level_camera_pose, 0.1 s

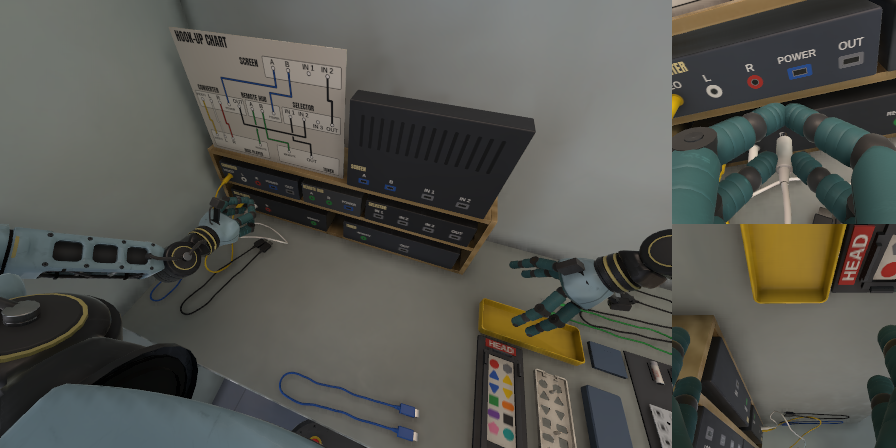R 375 507 255, -47 87 18, -36 0 -93, 112, tips 19 -66 131, 19 66 131, -19 66 131, -19 -66 131. L -223 490 483, 34 26 90, 89 23 -40, 0, tips 19 6 129, 19 -5 130, -19 -11 131, -19 12 131. Base. Head 26 49. Camera 1430, 0 75 66, 100 0 0
R594627314453587518464500407112t500500500i500500500m500500500r500500500 L444622371534526590589523460000t500500500i500500500m500500500r500500500 B500500500 E500500

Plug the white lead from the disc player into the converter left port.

L438619376533514593590524464000t500492496i500512493m500518492r500482492
